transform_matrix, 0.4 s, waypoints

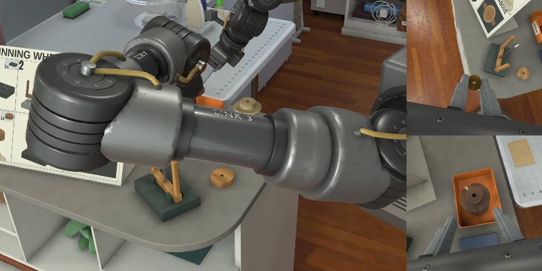R 748 -116 163, 53 15 -84, 28 -96 1, 62. L 495 309 280, 52 -8 -85, -15 -99 0, 20. Camera -179 813 898, 59 -57 -58, -72 -70 -4
right matrix: 0.800 0.283 0.529 0.748 0.239 -0.959 0.150 -0.116 0.550 0.006 -0.835 0.163; gripper: 0.062
left matrix: 0.843 -0.153 0.516 0.495 -0.131 -0.988 -0.078 0.309 0.522 -0.002 -0.853 0.280; gripper: 0.020

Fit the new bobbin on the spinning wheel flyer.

right matrix: 0.760 0.421 0.495 0.610 0.352 -0.907 0.231 -0.141 0.546 -0.001 -0.838 0.166
left matrix: 0.842 -0.153 0.517 0.495 -0.131 -0.988 -0.078 0.309 0.522 -0.002 -0.853 0.280; gripper: 0.000
